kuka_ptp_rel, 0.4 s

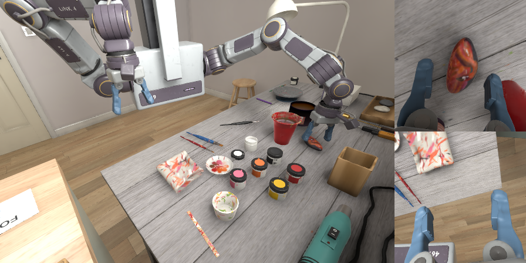R joints 162 30 54 115 73 -57 -28, 301 -180 240, 0 0 -100, 20 -98 0, 72. L joints 123 29 16 68 41 -50 -74, 466 369 39, -3 -7 -100, -44 -89 8, 64. Torso joints 404. Base. Camera 769 -229 419, -77 36 -52, 46 89 -6

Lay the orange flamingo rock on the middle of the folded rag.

L: PTP_REL {A1 -1.48, A2 0.57, A3 0.32, A4 0.30, A5 -1.09, A6 1.52, A7 0.53}
